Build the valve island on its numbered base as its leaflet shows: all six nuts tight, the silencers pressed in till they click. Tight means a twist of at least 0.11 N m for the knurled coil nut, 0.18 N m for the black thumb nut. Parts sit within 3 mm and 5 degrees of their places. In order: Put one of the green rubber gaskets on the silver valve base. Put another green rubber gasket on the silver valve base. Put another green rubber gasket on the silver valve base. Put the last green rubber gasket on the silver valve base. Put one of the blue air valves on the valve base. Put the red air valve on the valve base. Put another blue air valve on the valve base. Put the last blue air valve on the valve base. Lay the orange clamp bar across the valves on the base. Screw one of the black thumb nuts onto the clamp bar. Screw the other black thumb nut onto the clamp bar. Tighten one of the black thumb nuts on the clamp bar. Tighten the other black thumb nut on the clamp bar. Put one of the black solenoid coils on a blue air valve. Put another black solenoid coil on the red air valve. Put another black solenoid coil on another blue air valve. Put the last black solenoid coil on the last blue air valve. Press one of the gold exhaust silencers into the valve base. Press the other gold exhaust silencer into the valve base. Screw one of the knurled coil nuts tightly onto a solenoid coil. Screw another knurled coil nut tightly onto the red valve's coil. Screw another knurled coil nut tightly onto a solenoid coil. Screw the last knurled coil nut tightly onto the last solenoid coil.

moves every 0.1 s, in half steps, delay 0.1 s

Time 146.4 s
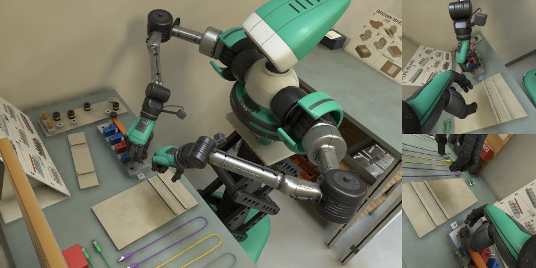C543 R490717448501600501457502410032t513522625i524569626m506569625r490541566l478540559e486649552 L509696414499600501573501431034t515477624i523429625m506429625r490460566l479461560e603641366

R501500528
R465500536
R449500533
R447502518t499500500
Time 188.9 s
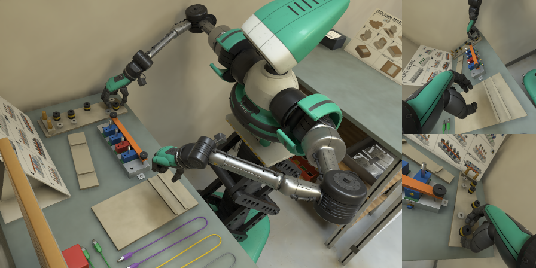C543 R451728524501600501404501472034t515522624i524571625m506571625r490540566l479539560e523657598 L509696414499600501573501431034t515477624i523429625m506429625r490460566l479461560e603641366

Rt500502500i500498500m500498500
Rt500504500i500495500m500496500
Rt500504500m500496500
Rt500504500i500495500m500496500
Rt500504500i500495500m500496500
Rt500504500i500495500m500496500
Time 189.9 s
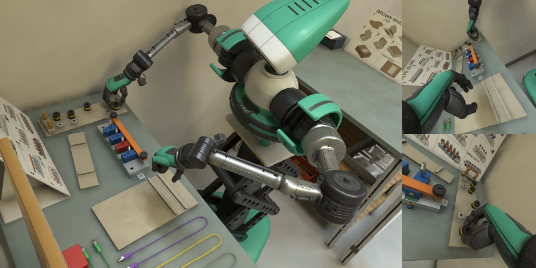C543 R451728524501600501404501472021t515527625i524563626m506562625r490540566l479539560e523657598 L509696414499600501573501431034t515477624i523429625m506429625r490460566l479461560e603641366

Rt501511498i500494499m500499499r500500499l500500499
Rm500500499r500500497l500500497
Rm500498499
R500498500i499494498m500497499r500500497l501500497
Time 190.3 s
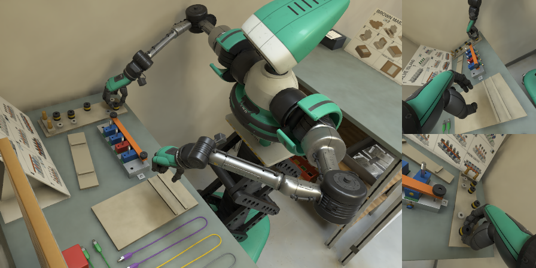C543 R451728524501600501404501472019t515529624i524563626m506563625r490540563l479539557e523657598 L509696414499600501573501431034t515477624i523429625m506429625r490460566l479461560e603641366

R500490500r500500497l501501498
R500478500t501509498l501501498
R500458500r500500497l500500498
R501444499m500497499l500500498
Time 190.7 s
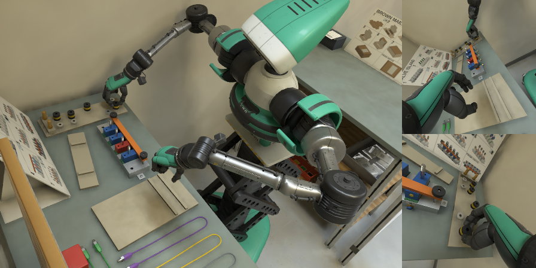C543 R451725524501600501404501472018t515529625i524562626m506562625r491540561l479540555e524657599 L509696414499600501573501431034t515477624i523429625m506429625r490460566l479461560e603641366

R502434493t501510497r499500497l500500498
R507436483500498500500r499501498l500501498
R517448456500494500500
R527462425500492500500i498493498m500496499r500501499l500501499
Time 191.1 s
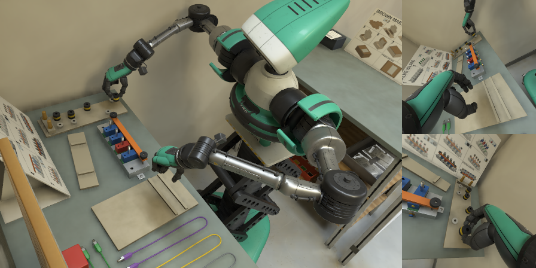C543 R452711520501600501405501470018t515529624i524563626m506562625r490540558l479541552e523657598 L509696414499600501573501431034t515477624i523429625m506429625r490460566l479461560e603641366

R535472396500488500500
R542480382500488500500e424480448
R545482376500486500500r500501499l500501499e416472433
R545482376500486500500e418466420
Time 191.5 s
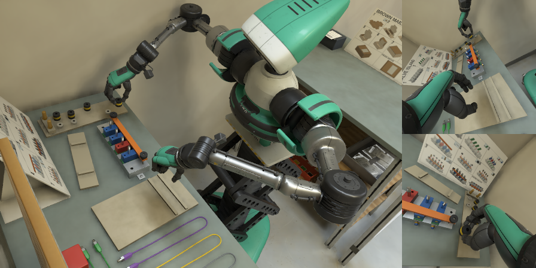C543 R459707501501600501407501463018t515529624i524563626m506562625r490541557l478541552e508653588 L509696414499600501573501431034t515477624i523429625m506429625r490460566l479461560e603640366

R545484376500486500500r500501499e421470409
R545484376499486499500t502512497i499492498m500496498r500502499e429468400
R544484375499486499500
R545484379500488500500t501511497i499493498
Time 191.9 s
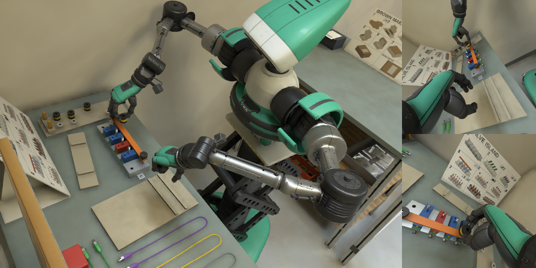C543 R467704476501600502411501454018t515529624i524562626m507562625r490543556l478542551e493646569 L509696414499600501573501431034t515477624i523429625m506429625r490460566l479461560e603640366

R541494393500490500500t501512497
R533502414499490501500t501510498m499497499
R518512449t501509498i499494498m499498499e486498451
R508514479t501510498i499493498m500497499e494500478
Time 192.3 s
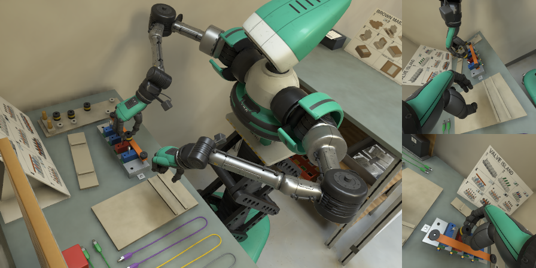C543 R474704454500600502415501448018t515529624i524562626m506562625r490543556l478542551e486645552 L509696414499600501573501431034t515477624i523429625m506429625r490460566l479461560e603640366

R502508496t501509498i499494498m500498499e499498496
hold
hold
Rr499500501
